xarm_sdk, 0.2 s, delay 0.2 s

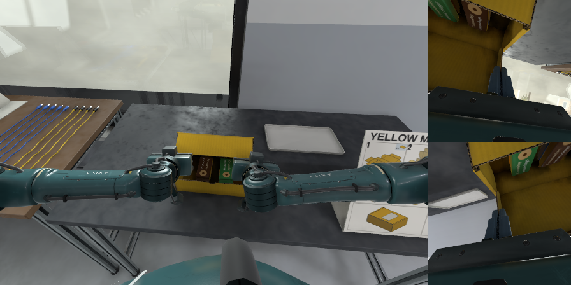R 509 -64 145, 87 -1 -49, 3 100 3, 2. L 509 158 147, 87 5 -49, -8 100 -4, 2. Base. Head 6 43. Camera 111 8 576, 73 7 -68, 10 -100 0
right.set_servo_cartesian([509.0, -64.1, 145.4, 176.6, 60.5, 175.3])
right.set_gripper_position(13)
left.set_servo_cartesian([508.7, 158.1, 147.0, -175.5, 60.5, -171.7])
left.set_gripper_position(13)
base.move(0.0, 0.0, 0.0)
head.move(5.7, 43.0)

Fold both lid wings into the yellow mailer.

right.set_servo_cartesian([489.9, -64.2, 103.6, 166.7, 76.6, 166.2])
right.set_gripper_position(0)
left.set_servo_cartesian([490.3, 158.8, 103.9, -168.0, 77.3, -163.9])
left.set_gripper_position(0)
base.move(0.1, 0.0, 0.0)
head.move(5.6, 43.0)
